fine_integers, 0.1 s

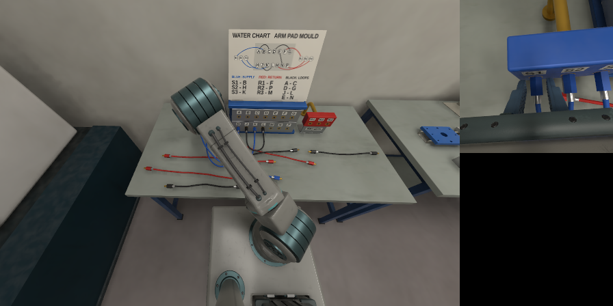R 652 318 909, 57 -1 -82, -3 -100 0, 30. Base. Head 0 55. Camera -4 150 1538, 57 0 -82, 0 -100 0
65185,31833,90924,29933,-414,9380,3022,0,0,0,-14,9613

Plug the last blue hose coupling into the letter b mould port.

64943,31852,91357,29933,-406,9378,3022,-4,0,-3,-14,9600
